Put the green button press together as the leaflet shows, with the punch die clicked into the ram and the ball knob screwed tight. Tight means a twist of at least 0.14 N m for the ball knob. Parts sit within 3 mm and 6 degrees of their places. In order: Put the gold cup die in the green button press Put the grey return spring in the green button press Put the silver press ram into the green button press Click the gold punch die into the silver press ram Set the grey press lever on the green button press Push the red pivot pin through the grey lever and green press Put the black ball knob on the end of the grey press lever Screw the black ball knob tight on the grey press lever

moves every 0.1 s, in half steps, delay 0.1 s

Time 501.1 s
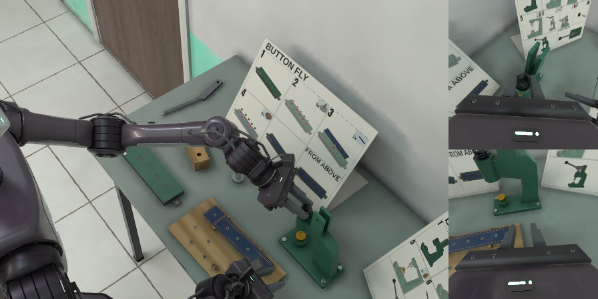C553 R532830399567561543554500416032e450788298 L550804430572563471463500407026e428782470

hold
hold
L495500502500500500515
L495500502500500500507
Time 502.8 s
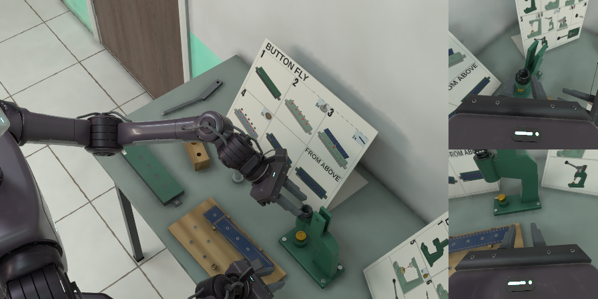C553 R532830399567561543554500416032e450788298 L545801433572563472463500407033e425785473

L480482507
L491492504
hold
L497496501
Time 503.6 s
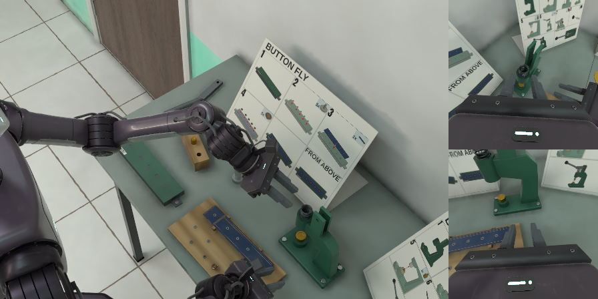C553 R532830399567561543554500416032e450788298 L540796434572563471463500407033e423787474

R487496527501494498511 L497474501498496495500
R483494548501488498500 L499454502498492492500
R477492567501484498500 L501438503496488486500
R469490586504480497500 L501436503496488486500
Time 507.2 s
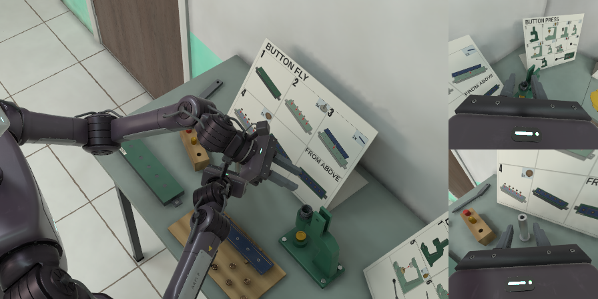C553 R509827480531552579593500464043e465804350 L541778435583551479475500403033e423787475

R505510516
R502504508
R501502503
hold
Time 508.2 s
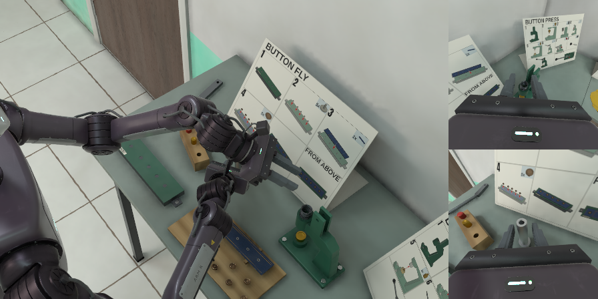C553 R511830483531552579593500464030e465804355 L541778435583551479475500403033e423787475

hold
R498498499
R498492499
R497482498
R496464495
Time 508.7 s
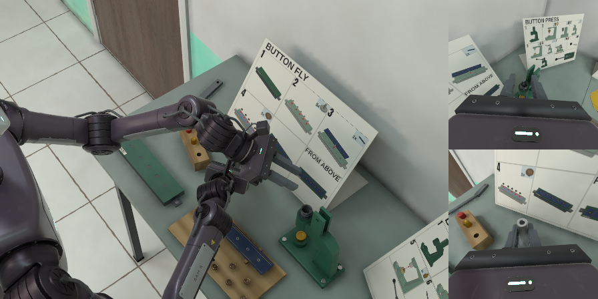C553 R511830483531553579593500464019e465803355 L541778435583551479475500403033e423787475

R494452490
R490448481
R489450475e501498489
R492466482
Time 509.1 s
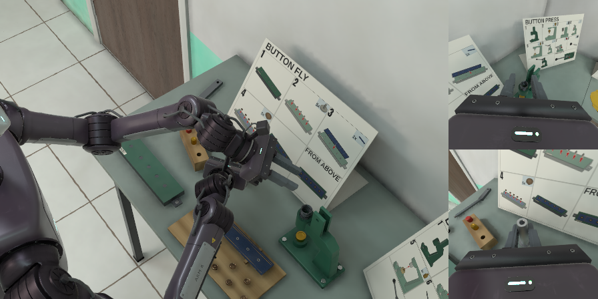C553 R510821481531552579593500463019e467802353 L541778435583551479475500403033e423787475

R494482490
hold
hold
hold
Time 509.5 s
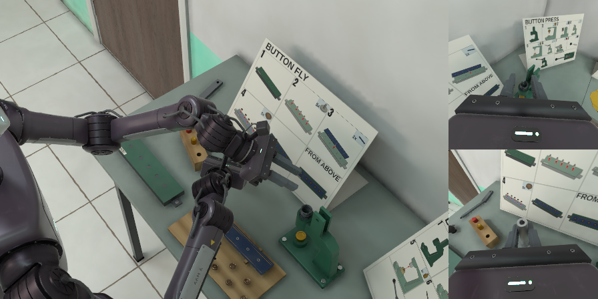C553 R509816478531552579593500463019e466803351 L541778435583551479475500403033e423787475

hold
R491492491504506505500
R486490481511512513500
R479484468521522523500
R475478459530532533500
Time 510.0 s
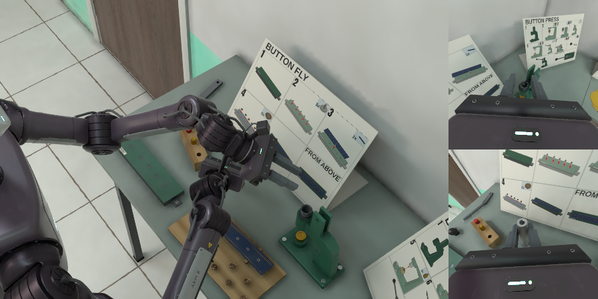C553 R508816477532551580591506460019e464804349 L541778435583551479475500403033e423787475

R477474460537540541500e433538468
R485472469541544546500e426538484
R497472485544546549500e429534509
R507472499545548550500
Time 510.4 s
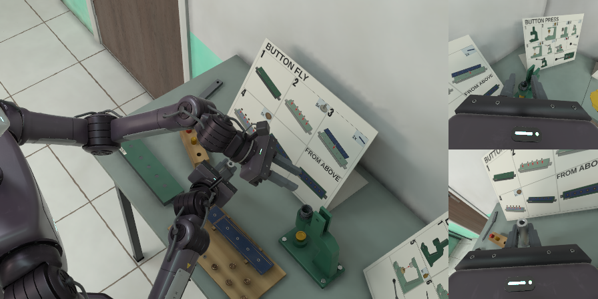C553 R504811468542540581570543443019e451812342 L541778435583551479475500403033e423787475

R511472504545548550500
R511472504545548550500
R513472505544548549500
R511474504544546549500e449506572
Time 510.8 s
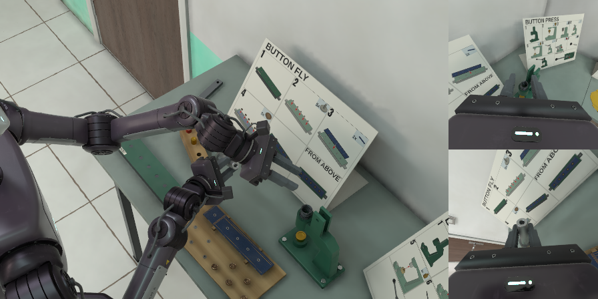C553 R506805468557532576524582448019e437817349 L541778435583551479475500403033e423787475

R511474504544546549500e449500579
R510476503542544548500e464492578
R506480506535538540500e496490557
R503482504527530529500e522490535
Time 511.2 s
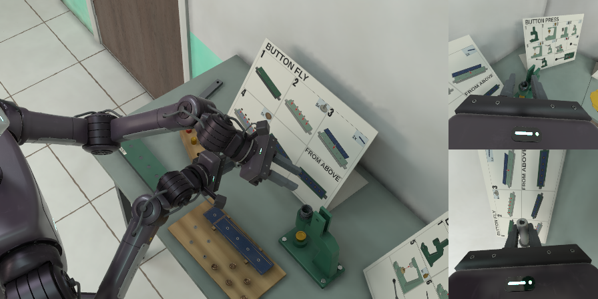C553 R510800468569533564476594477019e427817365 L541778435583551479475500403033e423787475

R502486501517518519500e527492517
R500490500510510510500e520494509
R500494500e510498506
R497494501503502502500e504498505
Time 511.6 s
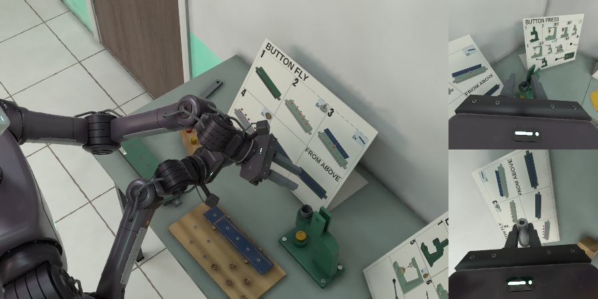C553 R511798469574536557458591496019e431816369 L541778435583551479475500403033e423787475

R497496501502500501500e501498503
hold
hold
hold
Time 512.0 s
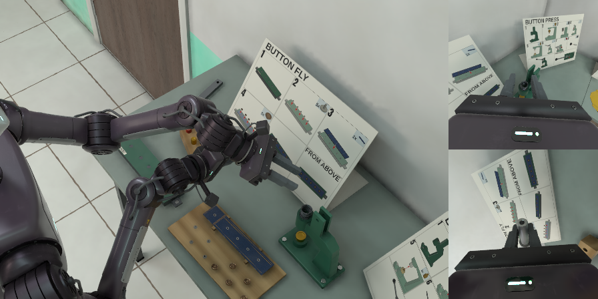C553 R511798469574537557457590497019e432816370 L541778435583551479475500403033e423787475

L495500504496498503500
L494502510491496504517
L493506521484494505500
L492506530477492508500
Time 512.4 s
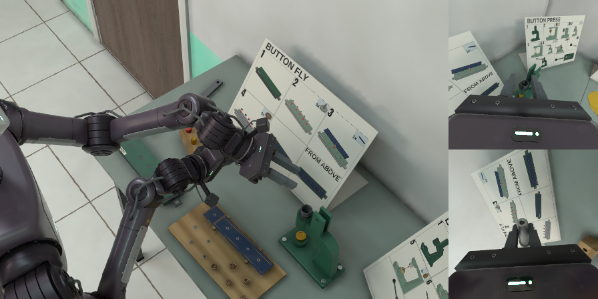C553 R511798469574537557457590497019e432816370 L541779437583552478477495403033e423787474

L490510538472490510500
L488512542468490512500
L487512543468488512500
L488510542466488511500e499508490
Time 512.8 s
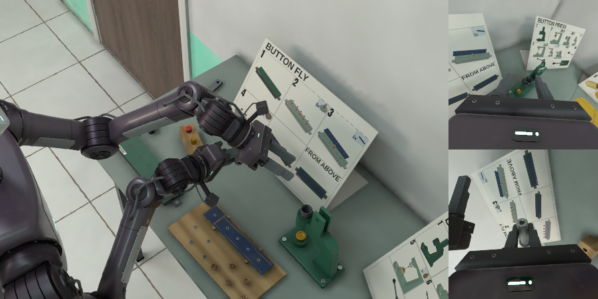C553 R511798469574537557457590497019e432816370 L539781446580553472485472405050e421789474

L489512544466488511500
L490510543468490512500
L488510542468490512500
L488510542466488511500
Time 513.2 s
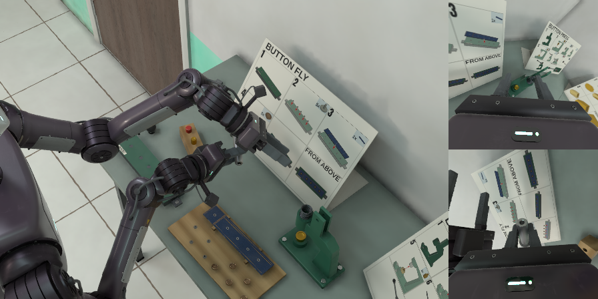C553 R511798469574537557457590497019e432816370 L537784456578552466497448415050e420791473

L484510541468488512500
L477510542468488512500
L468510542466488511500e495506502
L457510540466488511500e489510503
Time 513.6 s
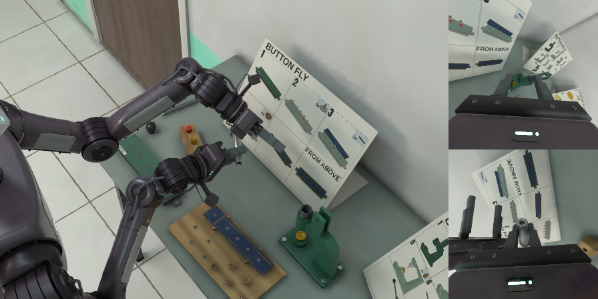C553 R511798469574537557457590497019e432816370 L533787465577550460510429431050e419792474

L452508537468490512500e478510522
L447510537468490512500e467512539
L445510538468488512500e460514544
L445510538468488512500e455512544
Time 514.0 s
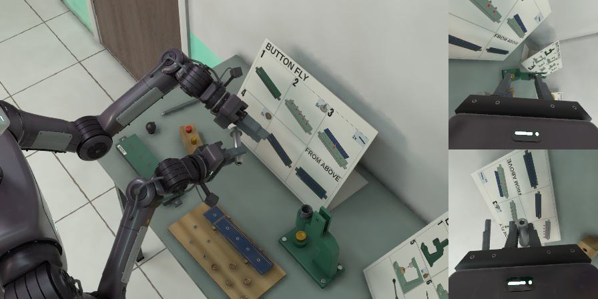C553 R511798469574537557457590497019e432816370 L523789474576546454522415452050e414795477

L445508538466490511500e452510545
L441514540467490514500e448510544
R509486487 L440518547469490515500e444508544
L441520545470490513500e440504542
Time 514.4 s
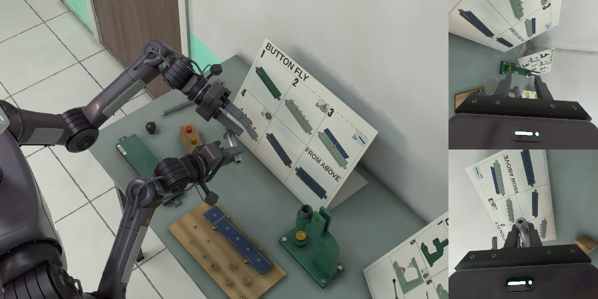C553 R510800470572539558457590492022e432816369 L512790482577539450533408478048e404798486

L446520543474490513500e445502538
L450520541482492513500e454498534
L464518524490496510500e468496525
L480508512494498506500e480494519
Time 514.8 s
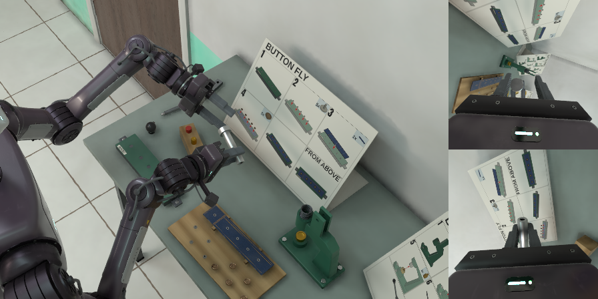C553 R511798469573537557458591495019e432816369 L502794490577535447541409499050e392800493

R499498497506504501500 L491500504496498503500e490494515
Le491492511
hold
Le496492511
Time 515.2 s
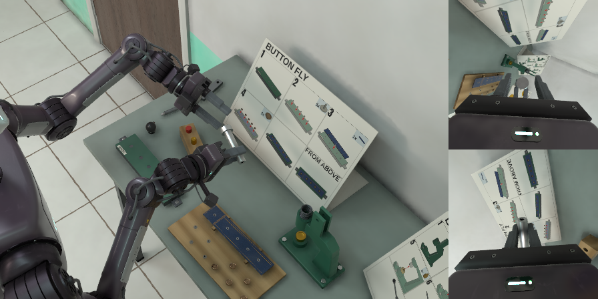C553 R511798469574536557457590498019e431816370 L500794492577535447542409502050e388799496

hold
L498498499500500500500
hold
hold
